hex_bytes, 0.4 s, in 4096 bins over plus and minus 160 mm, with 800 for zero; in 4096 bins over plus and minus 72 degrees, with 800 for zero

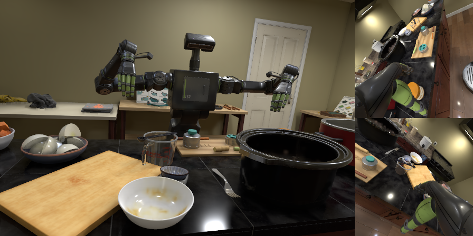R -200 118 955, 0 100 0, 22 0 -98, 96, tips 15 -12 123, 21 106 124, 4 106 125, -13 107 122, -28 104 102. L 530 154 1110, 0 100 0, 61 0 80, 96, tips 15 12 123, 21 -106 124, 4 -106 125, -13 -107 122, -28 -104 102. Base. Camera 325, 2 22 98, 100 -8 0

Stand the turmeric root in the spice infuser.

8008008008008008001508008008007CD80080080060D78D80069A7F380D74084D800800800800800800000800800800800800800800800800800800800800800800800800800
